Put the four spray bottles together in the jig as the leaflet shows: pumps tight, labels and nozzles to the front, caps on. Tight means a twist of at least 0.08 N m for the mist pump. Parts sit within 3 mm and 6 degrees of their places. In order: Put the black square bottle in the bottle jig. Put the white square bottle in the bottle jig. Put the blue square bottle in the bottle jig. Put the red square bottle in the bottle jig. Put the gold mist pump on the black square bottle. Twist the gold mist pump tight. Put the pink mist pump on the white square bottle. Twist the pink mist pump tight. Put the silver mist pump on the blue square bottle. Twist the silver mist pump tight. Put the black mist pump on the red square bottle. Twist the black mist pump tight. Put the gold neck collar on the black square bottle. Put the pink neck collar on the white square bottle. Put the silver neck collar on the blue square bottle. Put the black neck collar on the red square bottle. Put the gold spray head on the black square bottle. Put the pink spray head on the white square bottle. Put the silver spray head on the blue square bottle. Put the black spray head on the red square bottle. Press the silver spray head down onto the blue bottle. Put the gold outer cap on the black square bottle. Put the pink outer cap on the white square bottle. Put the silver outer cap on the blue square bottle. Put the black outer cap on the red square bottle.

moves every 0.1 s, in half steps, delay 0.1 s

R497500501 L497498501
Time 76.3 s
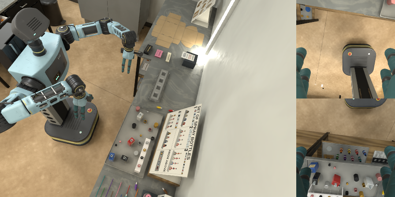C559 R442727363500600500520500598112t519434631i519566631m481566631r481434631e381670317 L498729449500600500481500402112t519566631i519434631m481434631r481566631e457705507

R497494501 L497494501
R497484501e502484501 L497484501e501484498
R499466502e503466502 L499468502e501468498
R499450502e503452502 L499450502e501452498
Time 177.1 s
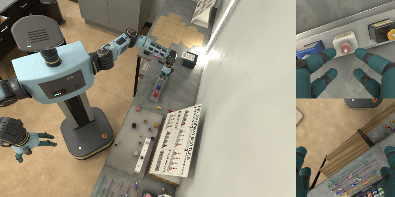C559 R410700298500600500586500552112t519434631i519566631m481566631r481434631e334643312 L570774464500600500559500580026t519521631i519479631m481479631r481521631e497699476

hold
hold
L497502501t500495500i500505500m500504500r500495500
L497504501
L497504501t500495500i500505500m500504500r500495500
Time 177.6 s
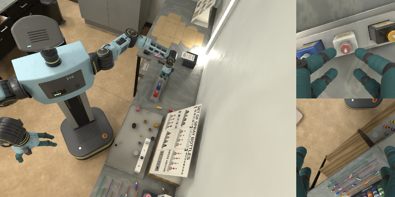C559 R410700298500600501586500552112t519434631i519566631m481566631r481434631e334643312 L570775464500600500558500581024t519520631i519479631m481480631r481520631e498699476

Lt500495500i500505500m500504500r500495500
Lt500495500i500505500m500504500r500495500
L497500501t500495500i500505500m500504500r500495500
L497504501i500504500m500504500r500496500
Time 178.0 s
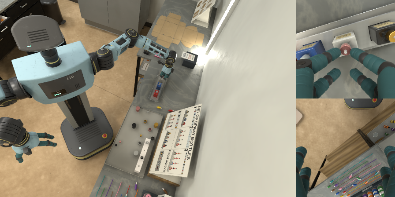C559 R410700298500600501586500552112t519434631i519566631m481566631r481434631e334643312 L570775464500600500558500581011t519513631i519486631m481485631r481514631e498699476

L496510499500504500500t500499500i500501500m500502500r500499500
L495508497500526500500t500496498i500506498m500505498r500494498
L492508494500556500500t500494498i500509497m500507497r500492497
L487506491500590500500i500508497e492500504
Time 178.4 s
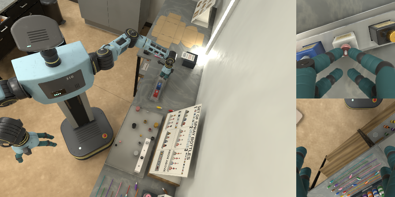C559 R409700298500600501586500552112t519434631i519566631m481566631r481434631e334643312 L570776464500600500562500579005t519511631i519489631m481489630r481510631e498699476

L482506491500614500500t500494498i500508497m500505498r500495498e486500507
L478508493498628499500t500494498i500509496m500505498r500495498e485500509
L476508496497636501500t500494498i500509497m500507498r500494497e485496509
L476508501499638502500t500493497i500510496m500508497r500492496e482496510
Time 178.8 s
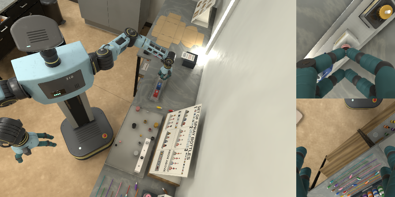C559 R409700298500600501586500552112t519434631i519566631m481566631r481434631e334643312 L568776462500600501595499532000t519508630i519492630m481492629r481505629e496698477

L476508503499638502500i500509496m500507497r500493496e482492510
L477508509499638502500t500494498i500508497m500505498r500494498e485492509
L480508513499638502500t499495498i500507497m500504498r500495498e485490509
L482508517499638502500r500496498e486494507
